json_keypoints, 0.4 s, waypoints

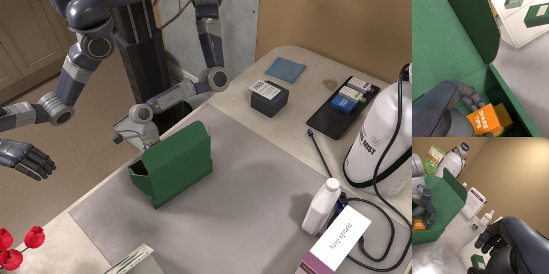R 274 -522 1000, 37 29 -88, 70 55 47, 31, tips 15 24 125, 21 70 126, 4 69 125, -13 70 121, -28 72 109. L 366 -245 793, 1 -17 -99, -100 -3 0, 34, tips 15 -21 124, 24 -70 125, 6 -71 125, -10 -42 56, -22 -42 51. Base. Camera 981 -417 1719, -55 34 -76, 59 81 -6
{"right": {"points": [230.1, -557.3, 1106.0, 256.7, -536.3, 988.2, 291.8, -508.7, 1011.9], "thumb": [14.9, 24.1, 124.7], "index": [21.1, 69.9, 125.7], "middle": [4.0, 69.3, 125.5], "ring": [-12.8, 69.9, 121.3], "little": [-28.0, 71.5, 109.1]}, "left": {"points": [364.6, -225.1, 911.3, 338.6, -246.2, 792.9, 393.0, -244.6, 793.1], "thumb": [14.9, -21.0, 124.2], "index": [23.7, -70.2, 125.1], "middle": [6.3, -70.7, 125.0], "ring": [-10.0, -42.0, 56.3], "little": [-21.7, -41.7, 51.0]}, "base": [0.0, 0.0, 0.000]}

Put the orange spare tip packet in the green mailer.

{"right": {"points": [230.0, -557.1, 1106.1, 256.6, -536.2, 988.2, 291.9, -508.5, 1012.0], "thumb": [14.9, 24.2, 124.7], "index": [21.1, 70.2, 125.7], "little": [-28.2, 71.6, 109.1]}, "left": {"points": [364.6, -225.0, 911.4, 334.7, -246.3, 793.0, 396.9, -244.4, 793.3], "thumb": [14.8, -16.4, 124.5], "index": [23.9, -75.1, 125.3], "middle": [6.4, -75.6, 125.3], "ring": [-10.3, -41.9, 56.5], "little": [-21.0, -41.0, 51.3]}}
